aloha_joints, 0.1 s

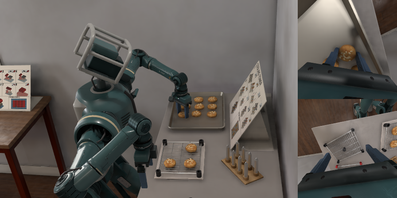R joints 40 92 -7 130 -66 114 -136, 266 -364 234, 0 0 -100, 0 100 0, 110. L joints 91 90 -105 126 -98 79 -98, 318 379 17, 0 0 -100, -71 71 0, 52. Torso joints 357. Base. Camera 539 -1399 1127, -19 85 -49, 98 16 -11
[1.587, 1.565, -1.832, 2.193, -1.713, 1.373, -1.715, 0.48, 0.703, 1.613, -0.117, 2.263, -1.144, 1.988, -2.375, 1.00, 0.357, 0.000, 0.000, 0.000]

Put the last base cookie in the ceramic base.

[1.615, 1.576, -1.792, 2.207, -1.676, 1.428, -1.718, 0.47, 0.704, 1.615, -0.118, 2.263, -1.143, 1.987, -2.376, 1.00, 0.357, 0.000, 0.000, 0.000]
